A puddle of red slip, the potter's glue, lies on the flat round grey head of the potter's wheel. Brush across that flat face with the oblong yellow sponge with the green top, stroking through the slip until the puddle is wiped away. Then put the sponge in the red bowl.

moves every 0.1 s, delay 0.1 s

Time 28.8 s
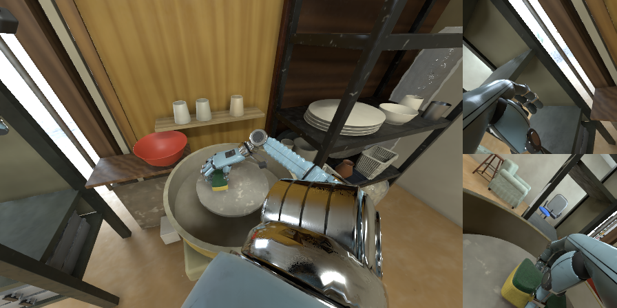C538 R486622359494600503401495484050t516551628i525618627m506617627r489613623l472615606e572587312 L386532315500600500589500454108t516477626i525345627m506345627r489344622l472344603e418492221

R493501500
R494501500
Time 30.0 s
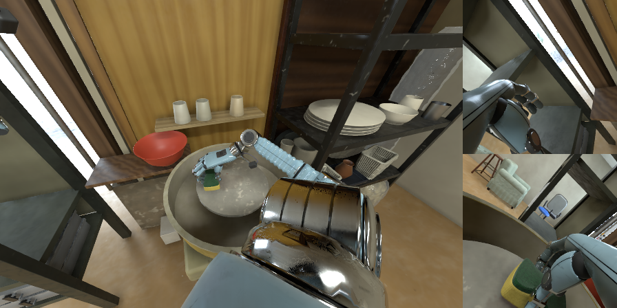C538 R478622360494600503401495484050t516551628i525618627m506617627r489613623l472615606e567588315 L386532315500600500589500454108t516477626i525345627m506345627r489344622l472344603e418492221

R494501500
R495501500
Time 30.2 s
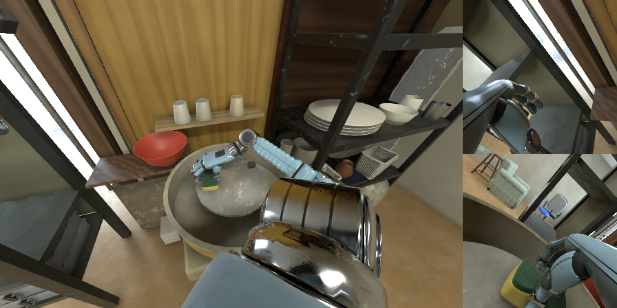C538 R477622360494600503401495484050t516551628i525618627m506617627r489613623l472615606e567588316 L386532315500600500589500454108t516477626i525345627m506345627r489344622l472344603e418492221

hold
R504501502
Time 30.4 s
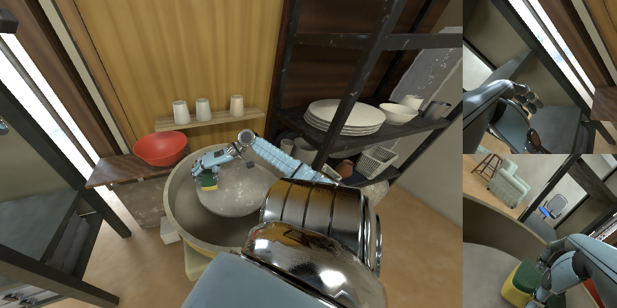C538 R476622360494600503401495484050t516551628i525618627m506617627r489613623l472615606e566588316 L386532315500600500589500454108t516477626i525345627m506345627r489344622l472344603e418492221

R512501503
R520501504
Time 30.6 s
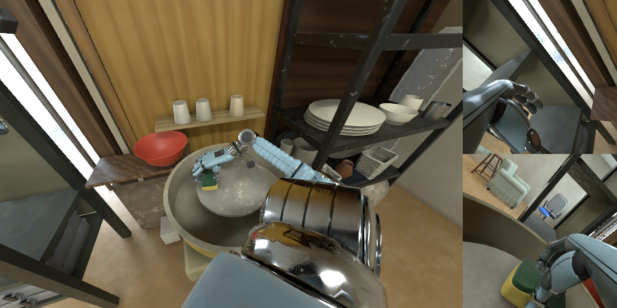C538 R478622360494600503401495484050t516551628i525618627m506617627r489613623l472615606e567588316 L386532315500600500589500454108t516477626i525345627m506345627r489344622l472344603e418492221

R526502503
R531502502 L501499499
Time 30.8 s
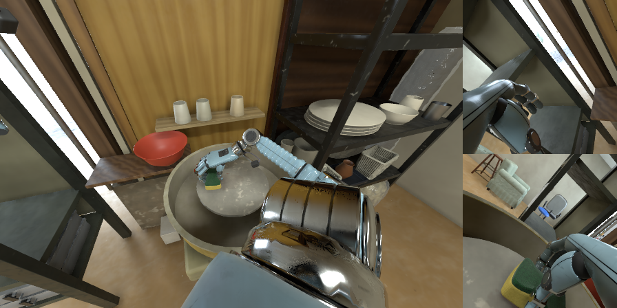C538 R484622361494600503401495484050t516551628i525618627m506617627r489613623l472615606e570587314 L386532315500600500589500454108t516477626i525345627m506345627r489344622l472344603e418492221

R534502501
R536502500
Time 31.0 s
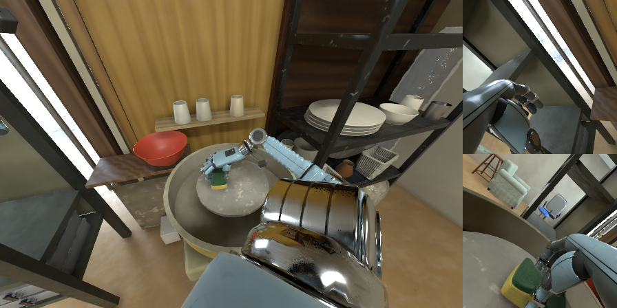C538 R490622361494600503401494484050t516551628i525618627m506617627r489613623l472615606e573587311 L386532315500600500589500454108t516477626i525345627m506345627r489344622l472344603e418491221

R538502500 L500500500
R538502500
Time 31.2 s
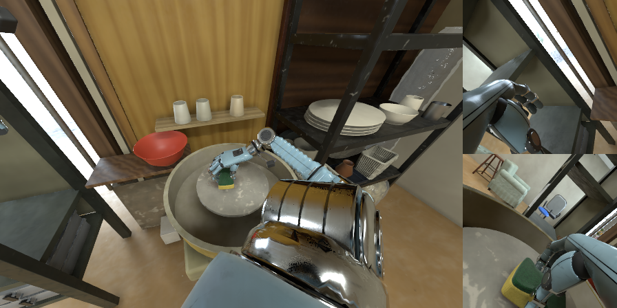C538 R498622362494600503401494484050t516551628i525618627m506617627r489613623l472615606e576586308 L386532315500600500589500454108t516477626i525345627m506345627r489344622l472344603e418491221

R538502500
R538501500
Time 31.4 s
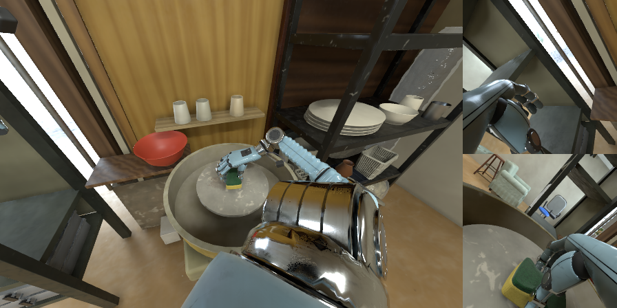C538 R506622362494600504401494484050t516551628i525618627m506617627r489613623l472615606e579585305 L386532315500600500589500454108t516477626i525345627m506345627r489344622l472344603e418492221

R538501499
R537502499
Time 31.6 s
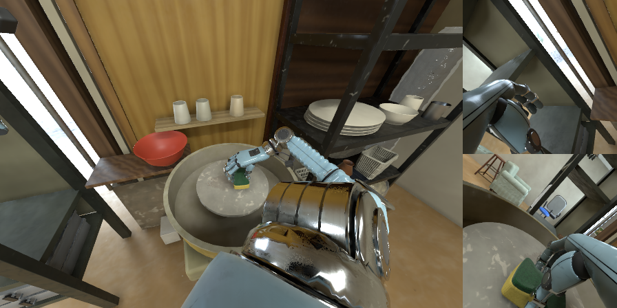C538 R514622361494600503401494484050t516551628i525618627m506617627r489613623l472615606e581583303 L386532315500600500589500454108t516477626i525345627m506345627r489344622l472344603e418492221

R534502500
R526501500
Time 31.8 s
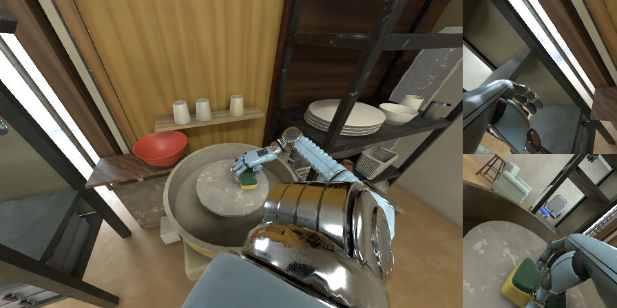C538 R521622361494600504401494484050t516551628i525618627m506617627r489613623l472615606e583582301 L386532315500600500589500454108t516477626i525345627m506345627r489344622l472344603e418492221

R517501499
R509502500
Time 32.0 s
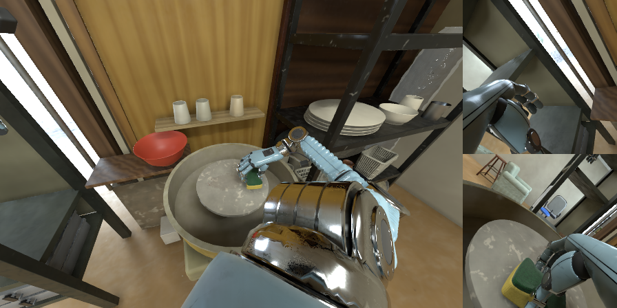C538 R525622361494600503401494484050t516551628i525618627m506617627r489613623l472615606e584582300 L386532315500600500589500454108t516477626i525345627m506345627r489344622l472344603e418492221

Re503496500
hold
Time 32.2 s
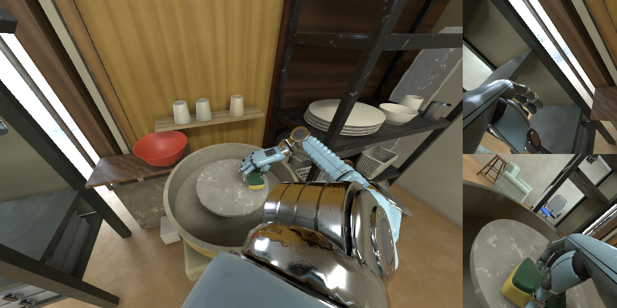C538 R525622362494600503401494484050t516551628i525618627m506617627r489613623l472615606e585581300 L386532315500600500589500454108t516477626i525345627m506345627r489344622l472344603e418492221

hold
R501495500t500503500
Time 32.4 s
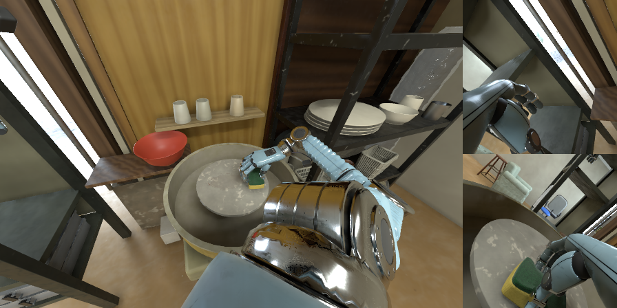C538 R524624362494600503402495483050t516551628i525618627m506617627r489613623l472615606e584583302 L385534315500600500589500455108t516477626i525345627m506345627r489344622l472344603e418493221

R499487501500501500500
R491480504501503500500
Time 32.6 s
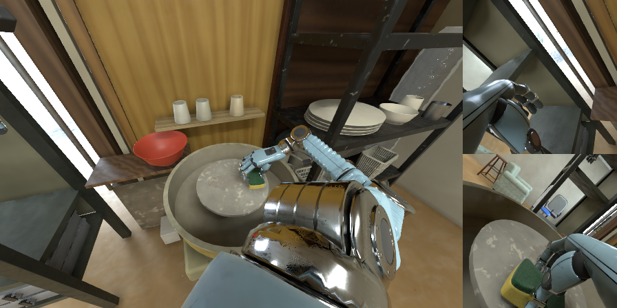C538 R524622363494600503402495483050t516551628i525618627m506617627r489613623l472615606e584582302 L385534315500600500589500455108t516477626i525345627m506345627r489344622l472344603e418493221

R480476507501504501500t500502500
R466479510502507501500
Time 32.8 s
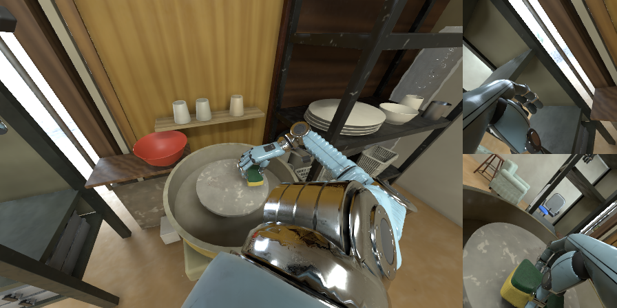C538 R519611365494600504401495488050t516551628i525618627m506617627r489613623l472615606e583575304 L384529318500600500589500454108t516477626i525345627m506345627r489344622l472344603e416488223

R455485512504510501500
R450488513505511502500 L500500500
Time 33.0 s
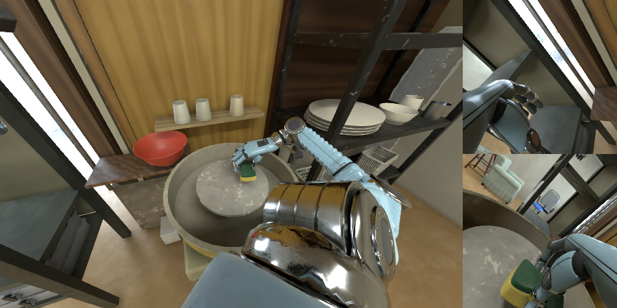C538 R510614367494600507400495494050t516551628i525618627m506617627r489613623l472615606e583581305 L385534315500600500589500455108t516477626i525345627m506345627r489344622l472344603e418493221

R448488513505511503500t500501500
R447489513505512503500
